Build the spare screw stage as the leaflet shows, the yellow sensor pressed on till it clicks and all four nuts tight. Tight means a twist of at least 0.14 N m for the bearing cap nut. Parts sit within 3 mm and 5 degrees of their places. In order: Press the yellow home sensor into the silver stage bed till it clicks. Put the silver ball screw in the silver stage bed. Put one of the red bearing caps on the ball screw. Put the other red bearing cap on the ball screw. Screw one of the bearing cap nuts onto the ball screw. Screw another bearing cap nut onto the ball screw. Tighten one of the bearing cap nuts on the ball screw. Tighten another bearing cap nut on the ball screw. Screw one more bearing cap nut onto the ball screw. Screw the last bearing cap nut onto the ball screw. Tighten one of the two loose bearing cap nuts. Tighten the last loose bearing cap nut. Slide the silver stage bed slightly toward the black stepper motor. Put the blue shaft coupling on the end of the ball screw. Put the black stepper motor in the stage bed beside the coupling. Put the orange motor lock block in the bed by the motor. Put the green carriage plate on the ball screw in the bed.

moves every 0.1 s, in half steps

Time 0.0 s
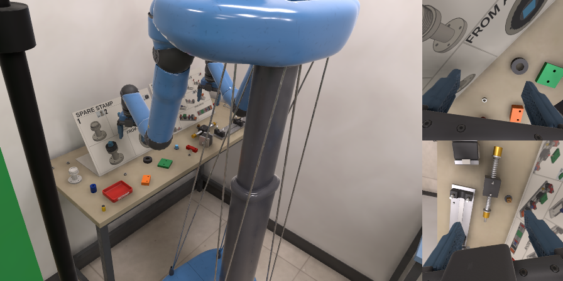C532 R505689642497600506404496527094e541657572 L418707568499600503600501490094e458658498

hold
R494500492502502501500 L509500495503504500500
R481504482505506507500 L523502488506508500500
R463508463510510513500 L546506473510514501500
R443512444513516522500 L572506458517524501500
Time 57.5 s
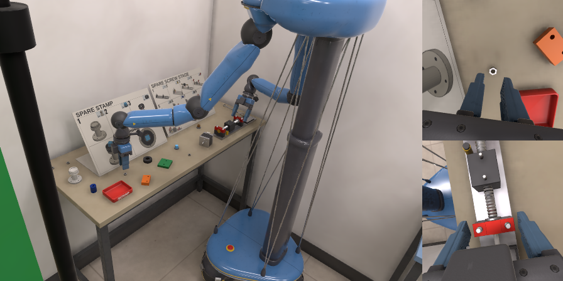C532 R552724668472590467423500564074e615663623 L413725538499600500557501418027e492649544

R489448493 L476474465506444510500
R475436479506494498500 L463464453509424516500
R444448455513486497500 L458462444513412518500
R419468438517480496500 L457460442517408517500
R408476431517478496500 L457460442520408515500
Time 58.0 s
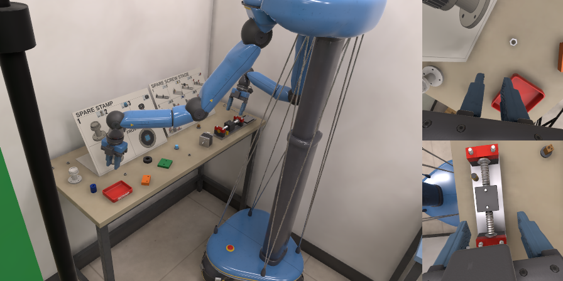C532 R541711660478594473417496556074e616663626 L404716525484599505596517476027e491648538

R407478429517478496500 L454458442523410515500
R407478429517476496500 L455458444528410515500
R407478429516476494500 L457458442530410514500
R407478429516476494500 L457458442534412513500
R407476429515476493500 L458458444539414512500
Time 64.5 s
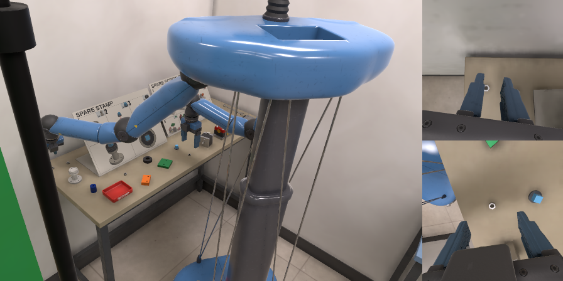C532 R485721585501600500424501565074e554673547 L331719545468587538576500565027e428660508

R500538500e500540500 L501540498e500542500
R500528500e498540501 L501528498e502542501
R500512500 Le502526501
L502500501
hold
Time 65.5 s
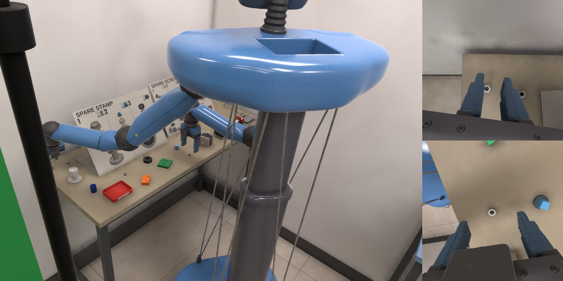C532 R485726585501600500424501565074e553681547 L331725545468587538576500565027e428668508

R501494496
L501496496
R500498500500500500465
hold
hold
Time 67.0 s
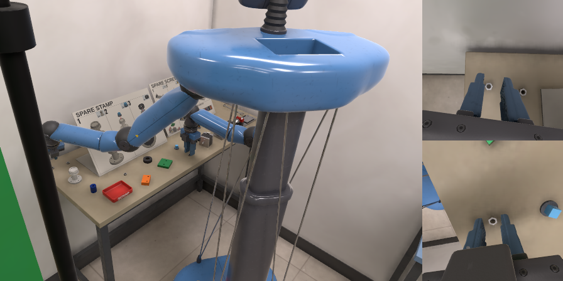C532 R485735584500600500425500566027e554681546 L331724543468587538575500566027e429669507

R500520500
R500512500
hold
hold
R500500500500500500473
hold
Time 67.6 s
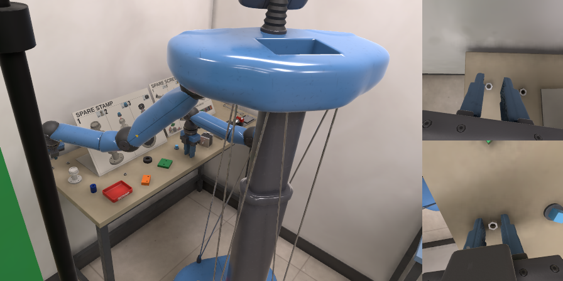C532 R485737584500600500425500566027e554681546 L331724543468587538575500566027e429669507

hold
hold
hold
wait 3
R502478501 L516494494499504502500
R505460497 L535486487499508504500
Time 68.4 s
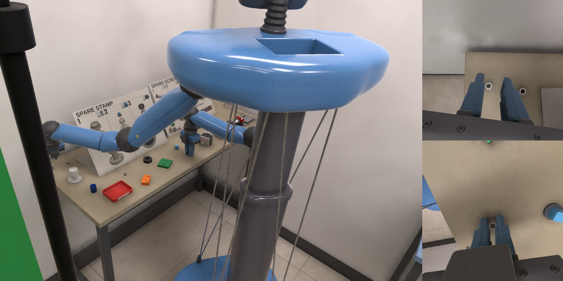C532 R485735585500600500425500566012e554681546 L332724543467587538576501565027e430670507

R518468488502500501500 L562474477498512506500
R530484481504498501500 L585462469498516508500
R525492486504498501500 L599458462497520510500
L604456462497522512500
L605458464495522509500
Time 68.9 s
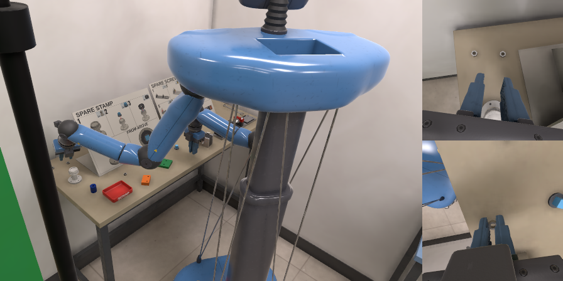C532 R489730582499600502425498566012e559684543 L355714534466585541585509552027e452685501

L604460468495520509500
L606462477496520507500
L611464488497520505500
L614468506498518501500
L614472524497516497500
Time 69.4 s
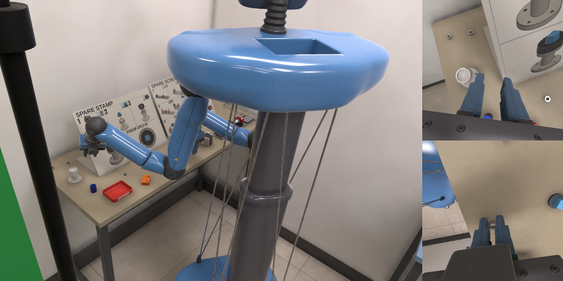C532 R489730582500600502425498566012e559684543 L382704529467584543591517537027e474692498

L608482546498514493500
L601490564499512489500
L595496577498508485500
L589500586499506481500
L582502586501504482500
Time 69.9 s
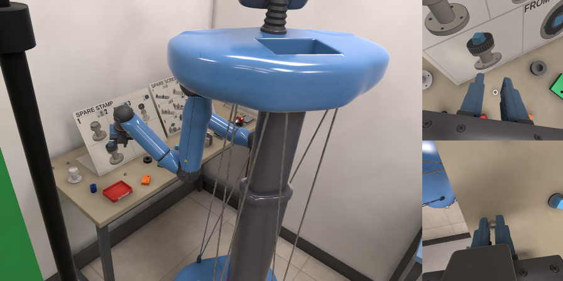C532 R489730582500600502425498566012e559684543 L412700546480588544596508527027e486693498

L576502580500504484500
L556502561499504487500
L535500538500502492500
L518500519
hold
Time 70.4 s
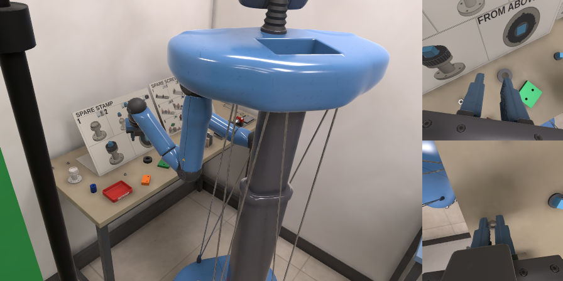C532 R489730582500600502425498566012e559684543 L426701560489589544597500525027e487693498

hold
hold
B501504500
B503515499
B505528498
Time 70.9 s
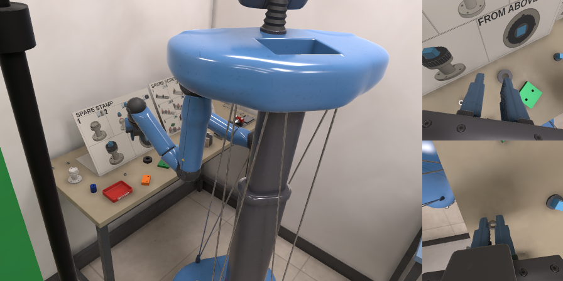C532 R487730582499600502425498566012e556684543 L424700560489589544597500525027e485693498

B506536498
B506537498
B505530499
L504498501 B503516499
hold
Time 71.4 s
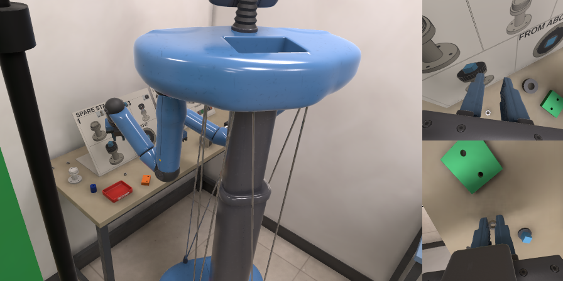C532 R469731580501600502425499566012e540684542 L405702559490589544597498525027e468693497

hold
hold
hold
hold
hold
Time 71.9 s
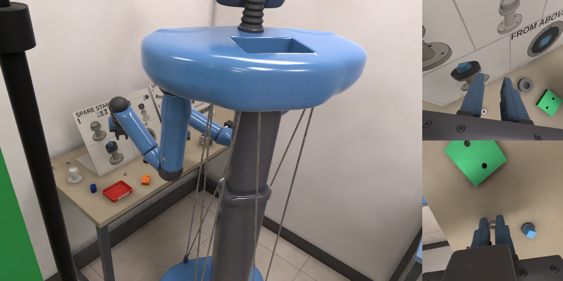C532 R471730581499600502425498566012e541684542 L408701560489589544597499524027e469693497

hold
hold
hold
R502486501 L490498489501506504500
R499474502 L470502474501512511500
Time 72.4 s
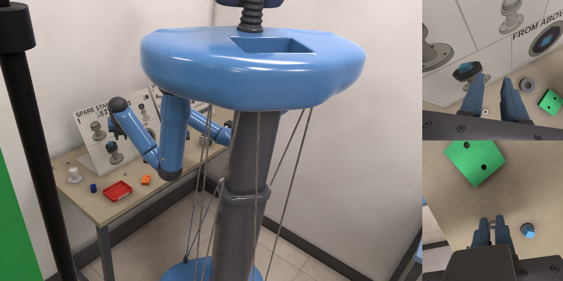C532 R471730581499600502425498566012e540684542 L408701560489589544597500524027e468693497

R511458515 L444504452503520519500
R526448534500498500500 L428504436506528526500
R551460559500496500500 L422502426505532530500
R570480580499496498500 L422500426502532533500
R578492591499496498500 L425502433500530531500
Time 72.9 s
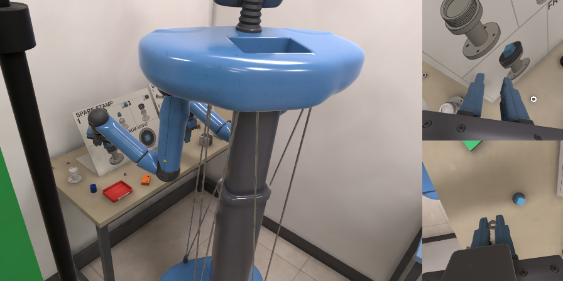C532 R479720590499600502424498565012e543684546 L390702544482584551598521501027e466693496

R575494592500494500500 L426508442499526527500
R576494590500494500500 L427518464497522512500
R576494590501496498500 L431528486494520498500
R575494592501496498500 L439532505494516490500
R575494592500494500500 L448532517494512484500
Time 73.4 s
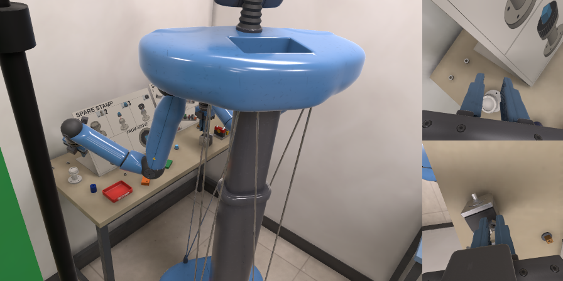C532 R501718615500600501421499561012e549682557 L370706534484583554592532478027e450691497

R576494590502494501500 L455530523492510481500
R578494591502496499500 L459530524492508481500
R578492591501496498500 L459530524494508482500
R576492590500494500500 L458530526494510482500
R574494590500494500500 L458530533496508484500
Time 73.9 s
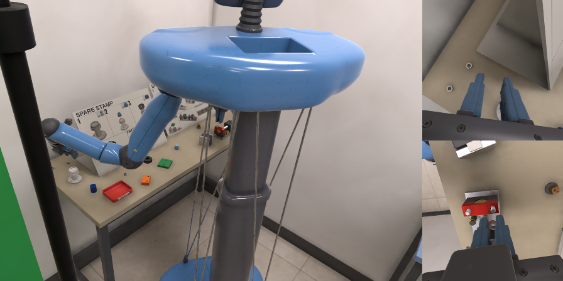C532 R524716643500600500417499556012e555676571 L357716541507587549594511467027e430683501

R576494590 L462528544497508487500
R576492590501496498500 L465524549497508489500
R576494590500494500500 L468522550496506491500
R570498582502494501500 L475518539497504495500
R560504571 L485510525499504498500
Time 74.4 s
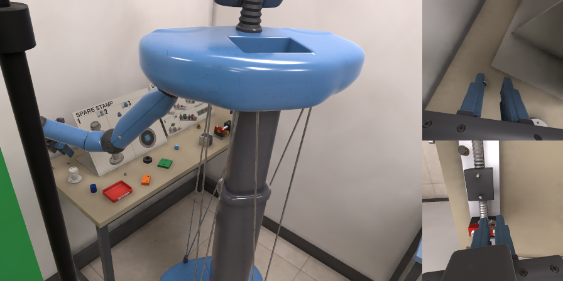C532 R545715667500600499415500552012e561662589 L348723554519587546592501460027e414672509

R535510542 L493504511
R511514513
R499512498
hold
hold
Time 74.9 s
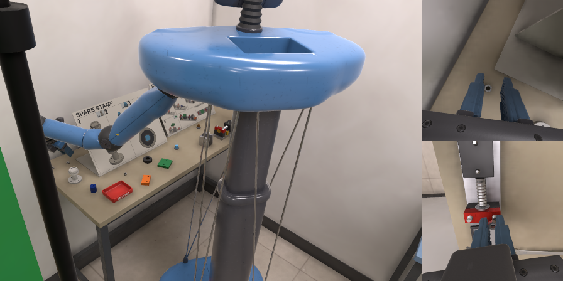C532 R549718672500600500415500552012e563658593 L347724555520587545591500459027e412670509

hold
hold
hold
R500498500 L498498499
hold
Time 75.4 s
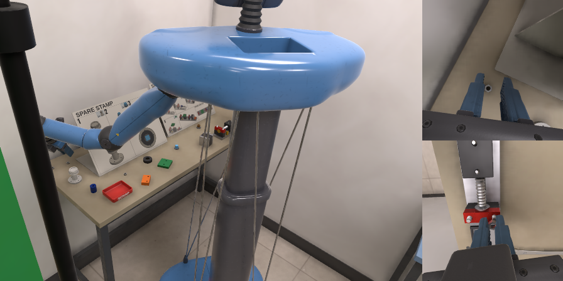C532 R549718672500600500415500552012e563658593 L347724555520587545591500459027e412670510

hold
hold
L501506498500498500500
L501516498500496500500
L498530499501494498500
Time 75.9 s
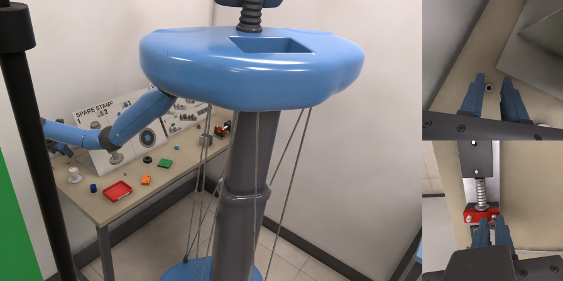C532 R549718673500600500415500552012e563658593 L346726555519587546592500461027e413670509

L498538499501494498500
L498538499500496500500
L499532498
L500520500
L500512500
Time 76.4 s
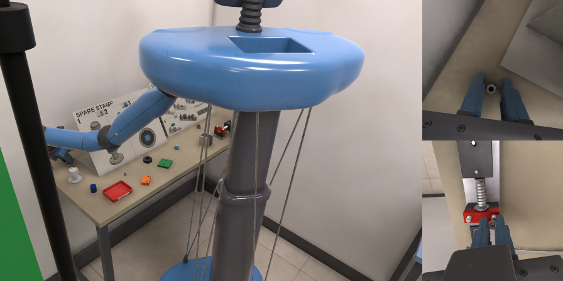C532 R549718672500600500415500552012e563658593 L346735555519587546593500463027e411669509

hold
hold
hold
L500500500500498500473
hold
hold
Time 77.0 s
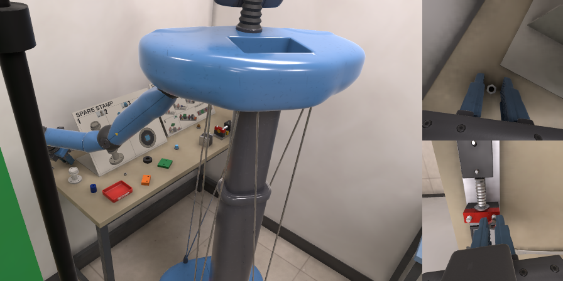C532 R549718672500600500415500552012e563658593 L346735555518587546593500464022e412669509

hold
hold
hold
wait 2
L501482498
L502464492
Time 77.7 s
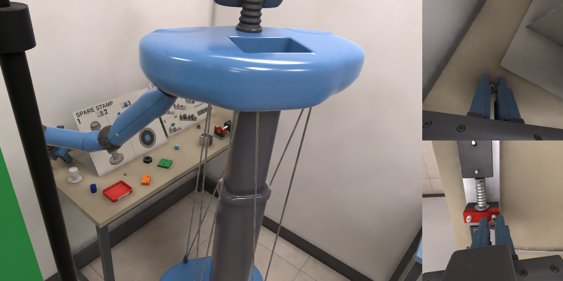C532 R549718672500600500415500552012e563658593 L346733555518587546593500464012e412670509

L504454460499490504500
L508452421498478506500
L511458395498472506500
L511464385500470506500
L512468383501468504500
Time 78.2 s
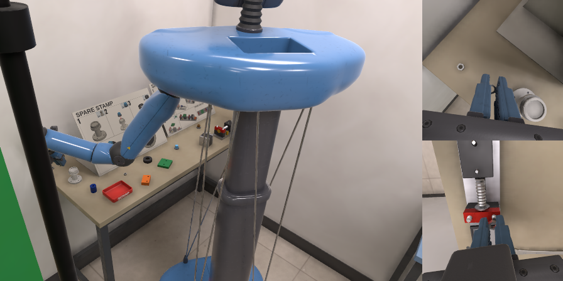C532 R549718672500600500415500552012e563658593 L348722534504588548598505483012e424680499

L518472391501466504500
L547476421501470504500
L579478459501478502500
L597482507500492500500
L604488544499504498500
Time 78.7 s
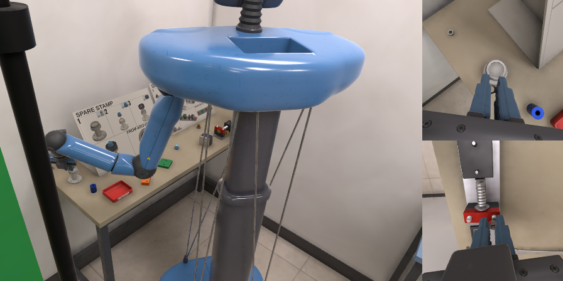C532 R549718672500600501415500552012e563658593 L366715519490587548600508505012e445689494

L606494563499510498500
L602498570499512498500
L601498572499514496500
L601498574499514496500
L598498575499514498500
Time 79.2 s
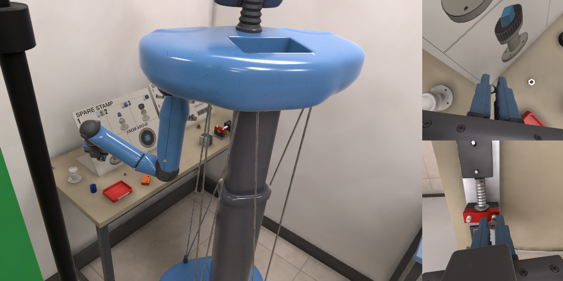C532 R549718672500600500415500552012e563658593 L394714538498589546600506493012e466693496

L598498575501514498500
L598500577501514498500
L597500579501516498500
L595500579499516498500
L595502579501516496500
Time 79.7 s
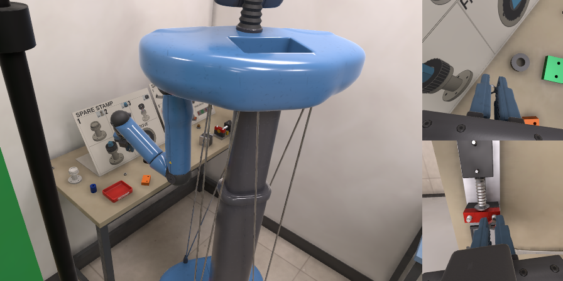C532 R549718672500600500415500552012e563658593 L420714559504590544598505480012e477693491

L595502579501516496500
L595500579501514498500
L595500579501514498500
L595500579501516496500
L597500579501516496500
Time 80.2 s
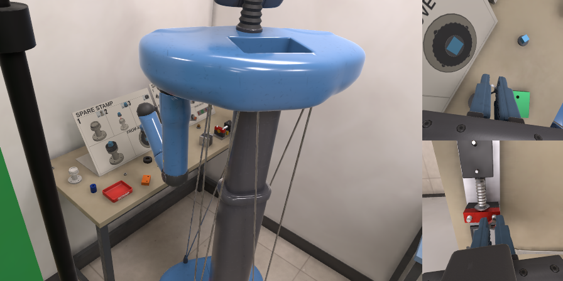C532 R549718672500600501415500552012e563658593 L447714580512590543594503466012e475693489

L597500579501514496500
L595500579503514497500
L597500579503516497500
L597500579501516496500
L597498581501514496500
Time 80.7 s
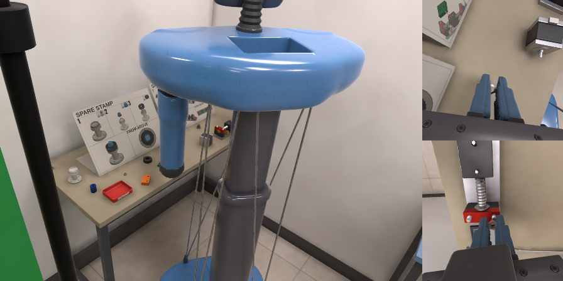C532 R549718672500600501415500552012e563658593 L473715601520589541589502454012e470693502

L597498581503514497500
L597500579503516497500
L598500577503516497500
L597498579503514497500
L597498579503514497500
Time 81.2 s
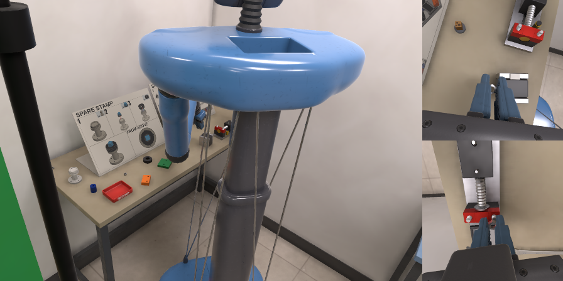C532 R549718672500600501415500552012e563658593 L499715622527588539582501442012e474689522

L597498579503514497500
L594498576503514497500
L586500568503514497500
L562506547502510499500
L535510526
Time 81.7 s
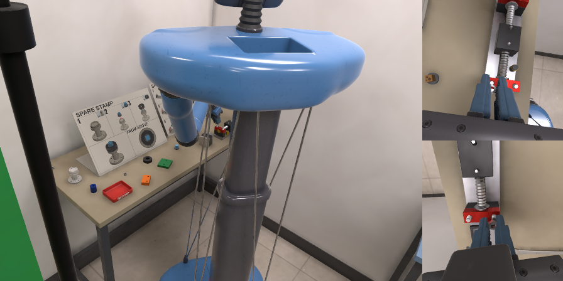C532 R549718673500600500415500552012e563658593 L520716639532587537575500434012e482681540

L514508510
hold
R498498499
hold
hold
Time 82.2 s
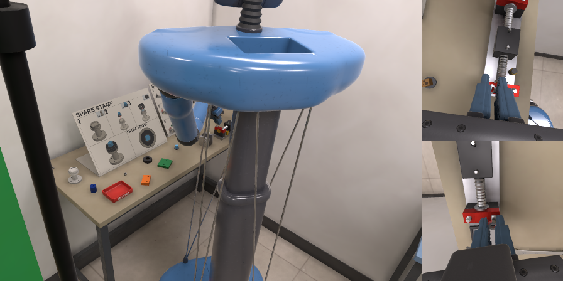C532 R549718673500600500415500552012e563658594 L521717639533587538575500434012e483680541

R500500500 L499500502
R498502499500498500500 L499502502
R496502499 L499506502
R497502497 L500508500
R499504498 L500510500501500498500
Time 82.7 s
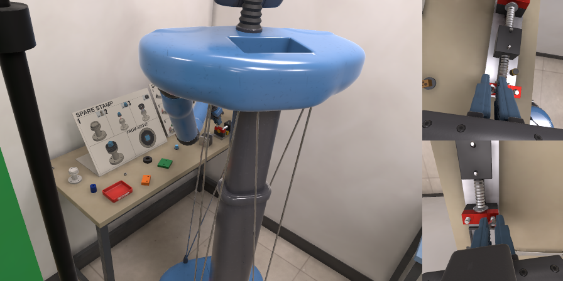C532 R548719672500600500414500551012e563658593 L521718640533587538575500434012e483680541

R498508499498500499500 L500512500
R500510500 L500510500
R500510500 L500510500
R500498500 L500500500
hold
